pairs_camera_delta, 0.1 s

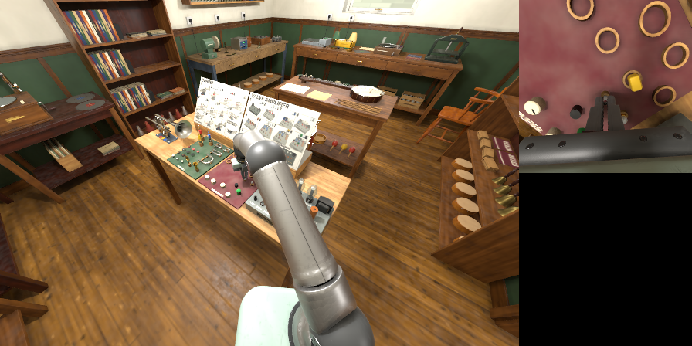R -79 17 921, 0 69 72, 95 -23 22, 6. Head 5 46. Camera 718, 0 -70 -72

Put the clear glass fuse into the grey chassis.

position x=+0 y=+0 z=+0 grip=-1 | head pan=-0.1 tilt=+0.0
